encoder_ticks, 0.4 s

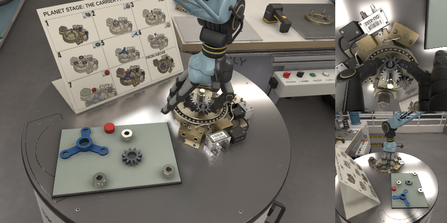R joints -24 50 24 78 -22 56 -121, 694 493 63, 1 1 -100, -99 13 -1, 39, tips 0 -34 175, 30 108 171, 0 28 177, -30 94 177. Torso joints 624. Base. Camera 508 -99 584, 10 73 -67, 99 -8 7
1780,2614,2324,2932,1794,2690,677,39,0,-34,175,30,108,171,0,28,177,-30,94,177,624,0,0,2048

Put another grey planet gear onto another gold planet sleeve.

1780,2618,2323,2935,1792,2684,678,23,0,-19,171,30,108,170,0,7,170,-30,94,176,624,0,0,2048
